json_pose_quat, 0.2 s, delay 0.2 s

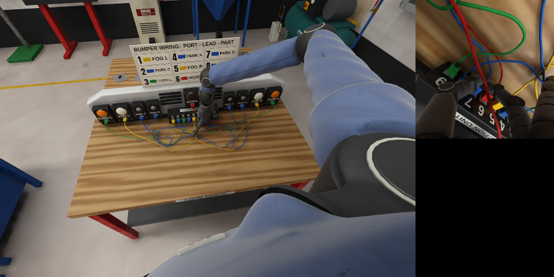R 803 -429 899, 21 -9 -97, -29 94 -15, 57, tips 0 -13 177, 15 125 157, -15 8 178. Base. Head -30 53. Camera 119 -45 1752, 52 -30 -80, -51 -86 0
{"arm": {"position": [0.803, -0.429, 0.899], "rotation": [0.096, -0.156, 0.981, -0.059], "gripper": 0.057, "thumb": [0.000, -0.013, 0.177], "index": [0.015, 0.125, 0.157], "middle": [-0.015, 0.008, 0.178]}, "base": [0.000, 0.000, 0.000], "head": [-0.532, 0.918]}

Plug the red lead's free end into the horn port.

{"arm": {"position": [0.797, -0.428, 0.898], "rotation": [0.098, -0.157, 0.981, -0.059], "gripper": 0.051, "thumb": [0.000, -0.003, 0.173], "index": [0.015, 0.126, 0.156], "middle": [-0.015, 0.011, 0.178]}}
